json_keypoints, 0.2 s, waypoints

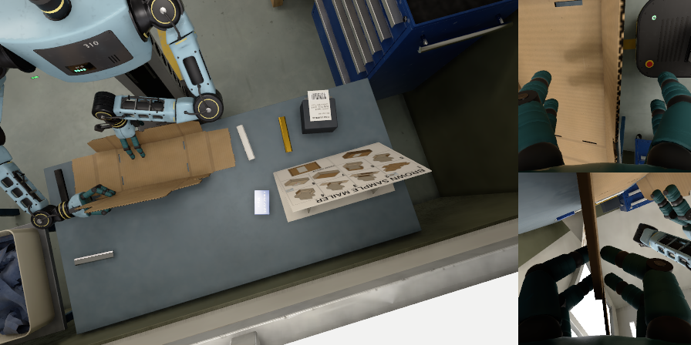R 457 -144 94, -5 100 -6, -94 -3 35, 4, tips 18 -16 128, 19 4 125, -19 7 127, -19 -13 128. L 270 -35 42, 22 -2 -97, -97 11 -22, 112, tips 19 66 131, 19 -66 131, -19 -66 131, -19 66 131. Base. Camera 644 326 1110, -12 4 -99, 28 96 0
{"right": {"points": [463.4, -263.3, 101.7, 468.3, -143.4, 90.0, 446.0, -144.0, 98.2], "thumb": [18.1, -16.4, 127.6], "index": [18.6, 3.5, 125.0], "middle": [-18.6, 7.0, 127.1], "ring": [-18.6, -12.6, 127.7]}, "left": {"points": [243.5, -32.1, 159.1, 206.3, -27.7, 27.4, 333.8, -42.1, 56.7], "thumb": [18.5, 65.7, 131.0], "index": [18.6, -65.7, 131.2], "middle": [-18.6, -65.7, 131.2], "ring": [-18.6, 65.9, 131.4]}, "base": [0.0, 0.0, 0.000]}

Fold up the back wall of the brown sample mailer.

{"right": {"points": [463.6, -268.6, 105.4, 496.9, -148.3, 81.3, 418.0, -150.0, 110.0], "thumb": [18.0, -44.4, 130.7], "index": [18.6, 43.2, 130.3], "middle": [-18.6, 41.3, 130.8], "ring": [-18.6, -44.0, 130.3]}, "left": {"points": [276.1, -32.0, 189.6, 220.6, -23.3, 64.8, 350.7, -41.4, 75.2], "thumb": [18.5, 66.1, 131.3], "index": [18.6, -65.2, 131.9], "middle": [-18.6, -65.9, 131.1]}, "base": [0.0, 0.1, 0.000]}
